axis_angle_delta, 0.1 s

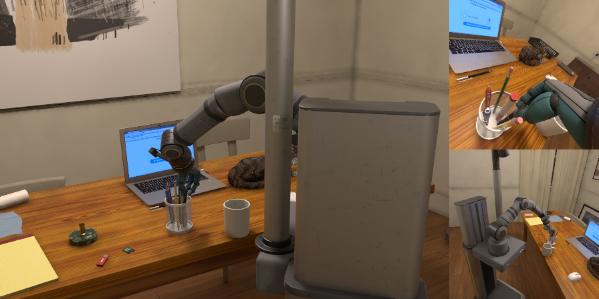R 281 500 131, 6 26 -97, 92 -40 -5, 4, tips 13 30 105, 18 47 105, 3 47 106. Camera -903 6 658, 91 28 -30, 29 -96 -2

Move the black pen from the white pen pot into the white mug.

position: -0.1 0.0 0.6; gripper: 0.3; thumb: -0.1 -0.1 0.0; index: 0.0 -0.5 0.0; middle: 0.0 0.0 -0.1
